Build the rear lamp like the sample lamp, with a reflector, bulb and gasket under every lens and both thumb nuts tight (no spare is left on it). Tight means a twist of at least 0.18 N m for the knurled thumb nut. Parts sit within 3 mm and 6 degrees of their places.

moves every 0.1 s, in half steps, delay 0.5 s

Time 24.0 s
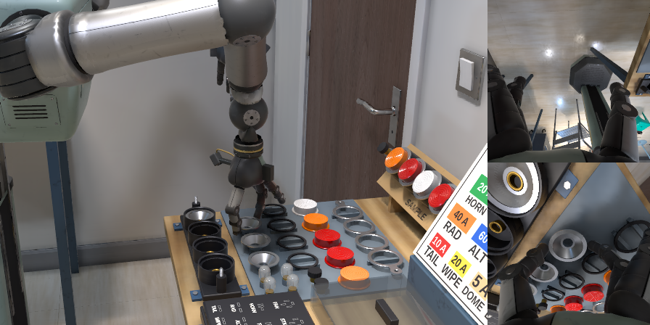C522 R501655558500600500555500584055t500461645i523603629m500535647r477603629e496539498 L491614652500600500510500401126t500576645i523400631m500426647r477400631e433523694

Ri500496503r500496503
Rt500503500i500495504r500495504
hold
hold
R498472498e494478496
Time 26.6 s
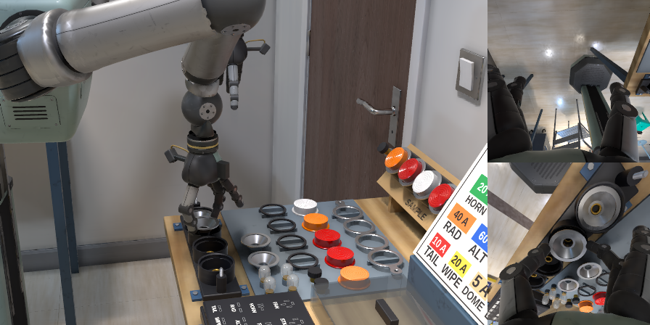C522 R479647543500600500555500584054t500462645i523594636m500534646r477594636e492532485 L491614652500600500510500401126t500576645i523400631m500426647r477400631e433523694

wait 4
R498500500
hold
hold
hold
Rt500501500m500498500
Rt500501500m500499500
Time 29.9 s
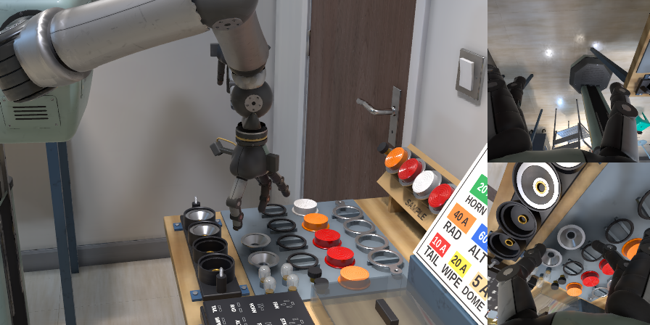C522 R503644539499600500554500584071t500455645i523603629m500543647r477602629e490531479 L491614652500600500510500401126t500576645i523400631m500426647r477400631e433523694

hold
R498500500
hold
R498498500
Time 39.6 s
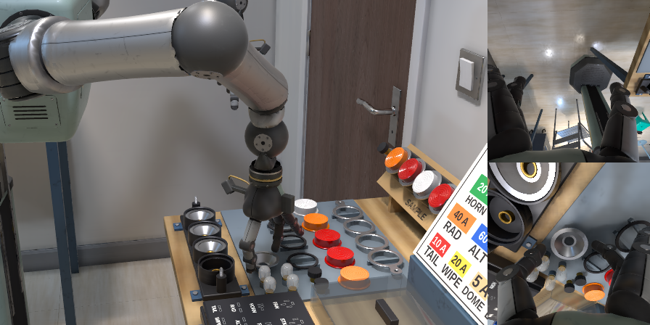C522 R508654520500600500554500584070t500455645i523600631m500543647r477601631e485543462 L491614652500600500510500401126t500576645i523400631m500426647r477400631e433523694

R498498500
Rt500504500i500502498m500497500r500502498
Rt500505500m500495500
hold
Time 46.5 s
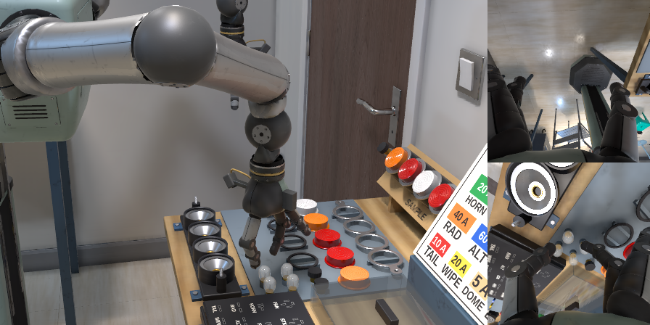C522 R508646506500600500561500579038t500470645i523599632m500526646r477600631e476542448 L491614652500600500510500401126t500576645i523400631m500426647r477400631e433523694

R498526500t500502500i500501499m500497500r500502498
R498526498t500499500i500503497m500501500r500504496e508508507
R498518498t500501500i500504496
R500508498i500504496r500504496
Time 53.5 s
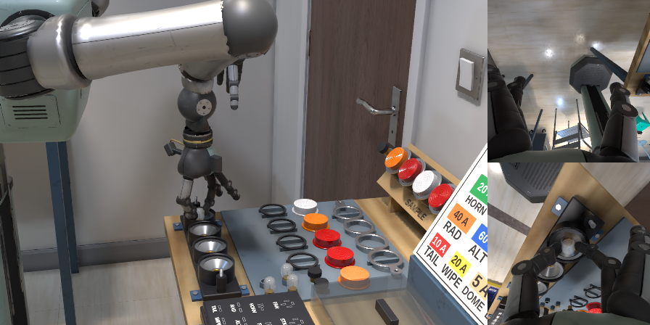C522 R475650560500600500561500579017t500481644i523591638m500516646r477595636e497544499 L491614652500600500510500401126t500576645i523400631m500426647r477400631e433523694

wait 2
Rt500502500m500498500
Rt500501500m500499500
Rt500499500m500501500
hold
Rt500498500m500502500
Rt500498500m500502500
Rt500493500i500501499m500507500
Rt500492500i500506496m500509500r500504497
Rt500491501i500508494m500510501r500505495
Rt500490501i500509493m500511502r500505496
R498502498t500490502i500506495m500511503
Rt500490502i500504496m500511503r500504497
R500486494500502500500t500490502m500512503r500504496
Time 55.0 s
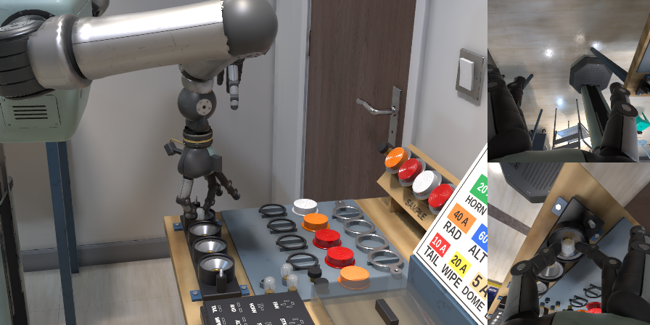C522 R475650560500600500561500579020t500480644i523591638m500518645r477595636e497544499 L491614652500600500510500401126t500576645i523400631m500426647r477400631e433523694

R501460490500504500500t500489502m500513503
R516448475500506500500t500495501m500509502r500503497
R537458450500508500500t500503500i500501499m500497500
R552476433500510500500t500505500m500493499
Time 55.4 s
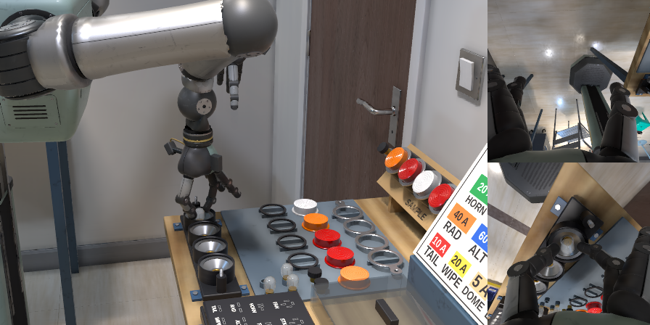C522 R476650560500600500561500579026t500477643i523601631m500520644r477599632e497544499 L491614652500600500510500401126t500576645i523400631m500426647r477400631e433523694

R559490424500512500500t500505500e477492415
R563498424500514500500e475496419
R564500426500514500500
R560500426500514500500m500499500
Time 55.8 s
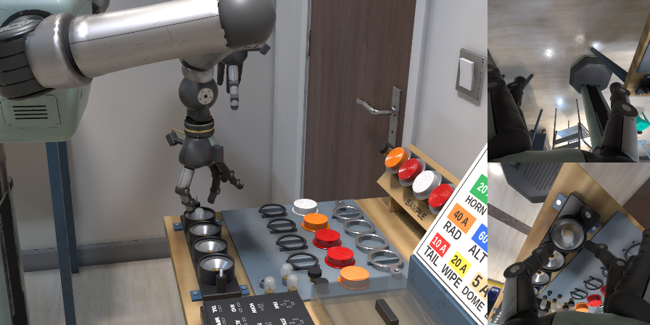C522 R478642557500600500564500577047t500468645i523602629m500533648r477599633e495538490 L491614652500600500510500401126t500576645i523400631m500426647r477400631e433523694

R557498422500514500500
R561498420498514500500r500504496
R563498420498516500500e475500455
R563500422500514498500e475500459
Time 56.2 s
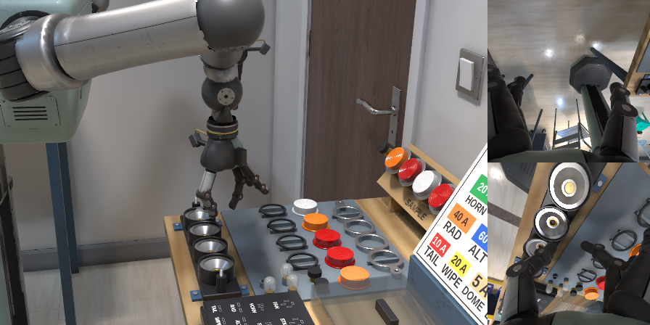C522 R492640541500600500571500571035t500473645i523602629m500526647r477599632e489537472 L491614652500600500510500401126t500576645i523400631m500426647r477400631e433523694

R558500426500514498500e478504465
R544512439498512500500
R530530460498510500500
R513534483500506498500
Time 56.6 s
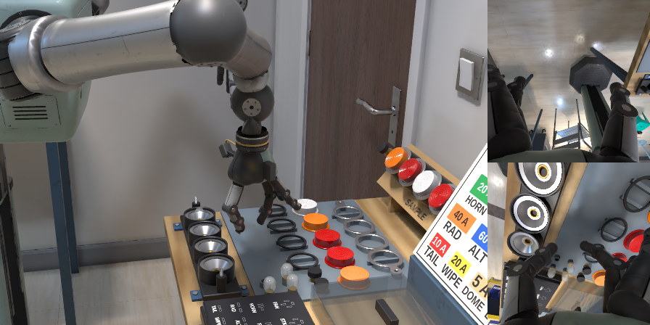C522 R505640524499600500578500563034t500473645i523602629m500525647r477599632e483539459 L491614652500600500510500401126t500576645i523400631m500426647r477400631e433523694

hold
R498502500
hold
hold
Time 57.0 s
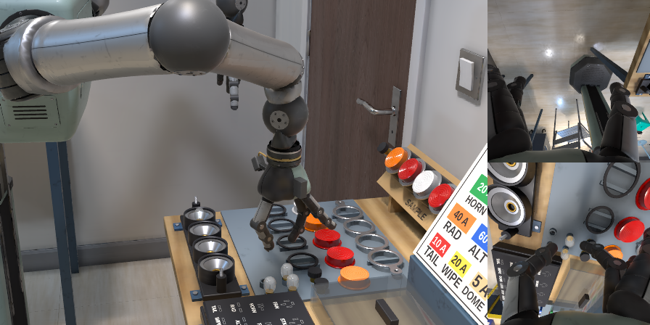C522 R517642509499600500584501555034t500473645i523602629m500525647r477599632e480541454 L491614652500600500510500401126t500576645i523400631m500426647r477400631e433523694

hold
R500516500
R500530498
R498528498
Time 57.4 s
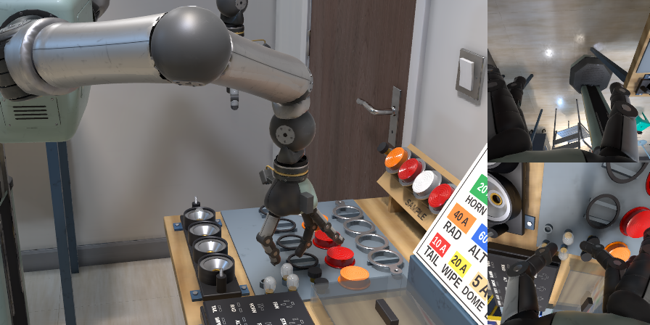C522 R518646508500600500585500553034t500473645i523602629m500525647r477599632e480542453 L491614652500600500510500401126t500576645i523400631m500426647r477400631e433523694

R498518500
R498512500
R498506498
hold
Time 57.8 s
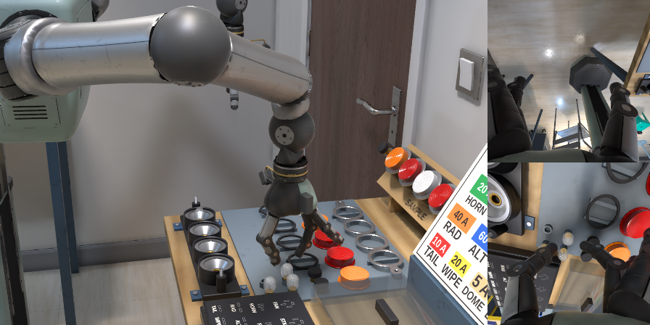C522 R518648508500600500585500553034t500473645i523602629m500525647r477599632e481544454 L491614652500600500510500401126t500576645i523400631m500426647r477400631e433523694

hold
hold
Rt500504500m500496500r500503497
Rt500506500m500495500
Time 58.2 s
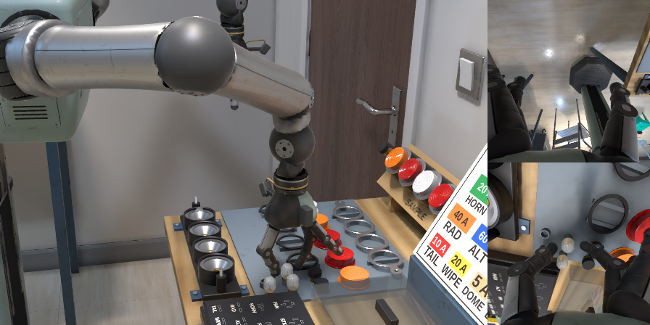C522 R518652508500600500585500553034t500473645i523602629m500525647r477599632e481546454 L491614652500600500510500401126t500576645i523400631m500426647r477400631e433523694

Rm500495500
Rt500506500m500495500
Rt500506500m500495500
Rt500506500m500495500
Rt500506500m500495500r500504496
Rt500502499m500497499
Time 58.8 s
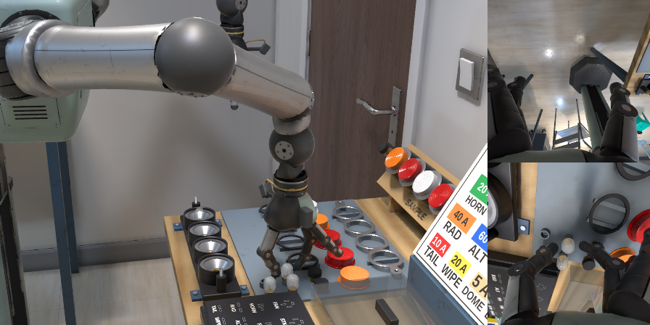C522 R518653508500600500585500553027t500477645i523602629m500522647r477599633e481546454 L491614652500600500510500401126t500576645i523400631m500426647r477400631e433523694

Rt500503498i500497503m500494497r500502498
R498500500i500496504r500501500
Rt500505499i500495504m500493498r500499500
Rt500505499i500494505r500499500
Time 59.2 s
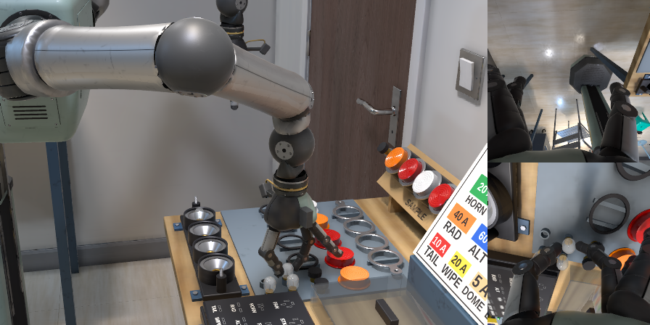C522 R518653508500600500585500553018t500482645i523602629m500517647r477598633e481546454 L491614652500600500510500401126t500576645i523400631m500426647r477400631e433523694

Ri500494504r500497502
Ri500494504r500495504
hold
hold
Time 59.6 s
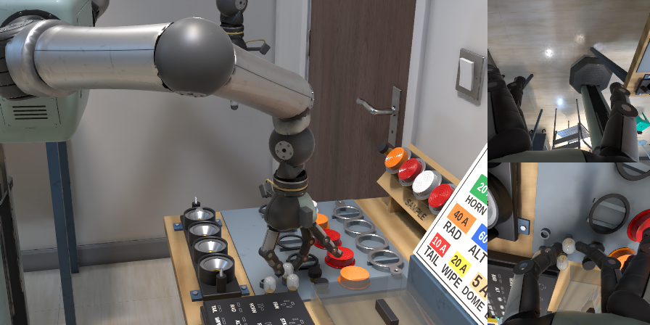C522 R518653508500600500585500553017t500482645i523600631m500517646r477598634e481546454 L491614652500600500510500401126t500576645i523400631m500426647r477400631e433523694

R498472500
R496444500e492468499
R492432504
R483440511
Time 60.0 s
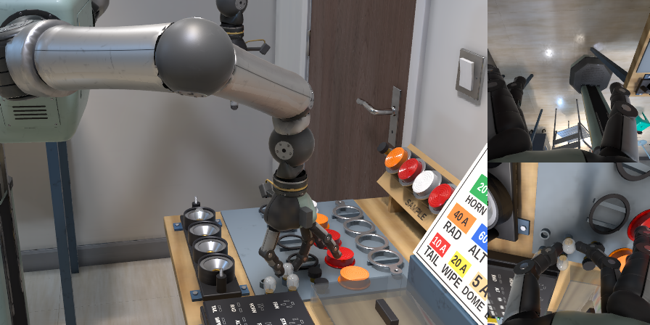C522 R518653508500600500585500553016t500483645i523593636m500517647r477594636e481546454 L491614652500600500510500401126t500576645i523400631m500426647r477400631e433523694

R462458532
R441478552
R428490563
R422496567e522490537
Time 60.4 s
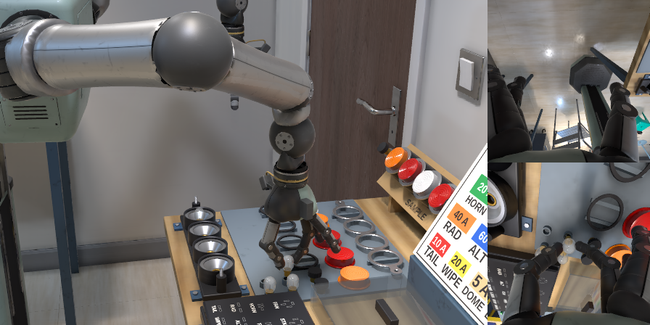C522 R518645508500600500585500553016t500483645i523592637m500517647r477592638e479541453 L491614652500600500510500401126t500576645i523400631m500426647r477400631e433523694

R422498567e527488544
R420496565e527492550
R420498567e530496558
R424502567e532500568
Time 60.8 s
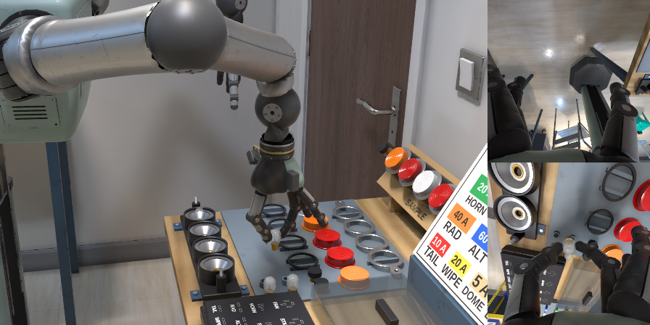C522 R509638517501600500585499553016t500483645i523592637m500517647r477592638e480538455 L491614652500600500510500401126t500576645i523400631m500426647r477400631e433523694

R437516556e532508564
R450530539
R471534522
R488528507
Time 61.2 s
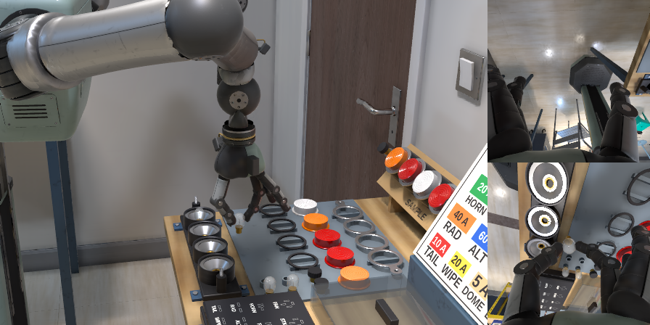C522 R492637531501600500585500553016t500483645i523592637m500517647r477592638e486536467 L491614652500600500510500401126t500576645i523400631m500426647r477400631e433523694

R496520498
R498514498
R498508498
R498504500
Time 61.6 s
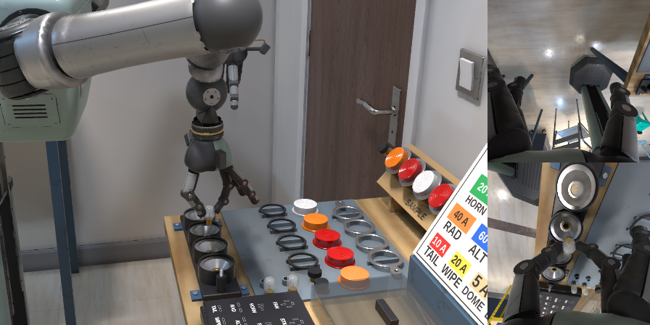C522 R479642543500600500585500553016t500483645i523592637m500517647r477592638e492539479 L491614652500600500510500401126t500576645i523400631m500426647r477400631e434523694

hold
hold
hold
R498500498
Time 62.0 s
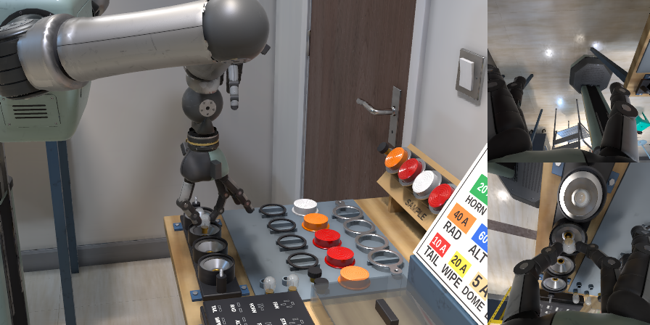C522 R479646543500600500585500553016t500483645i523592637m500517647r477592638e493542479 L491614652500600500510500401126t500576645i523400631m500426647r477400631e433523694

R498506498
R498510498
R498510498
R498510498
R498508498
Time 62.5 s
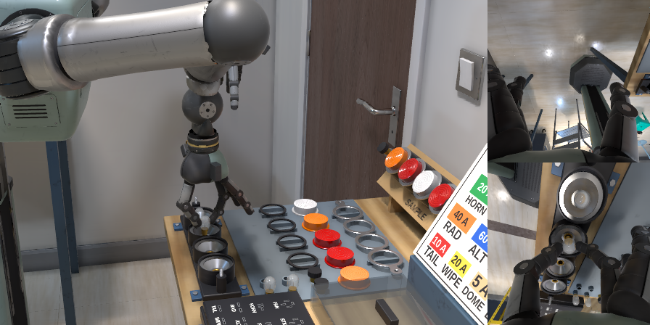C522 R479646543500600500585500553016t500483645i523592637m500517647r477592638e493542479 L491614652500600500510500401126t500576645i523400631m500426647r477400631e433523694

R498508498
R498510498
R498508498
R498498498
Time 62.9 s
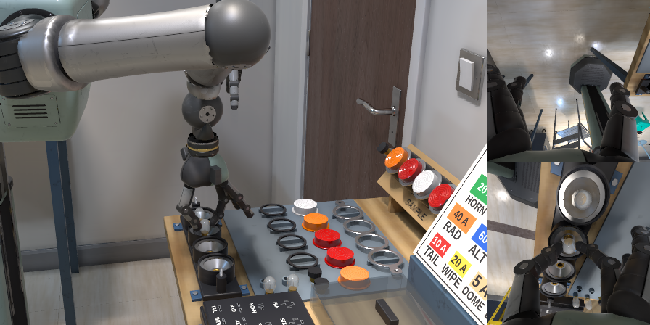C522 R479649543500600500585500553016t500483645i523592637m500517647r477592638e494544480 L491614652500600500510500401126t500576645i523400631m500426647r477400631e433523694

hold
hold
hold
hold
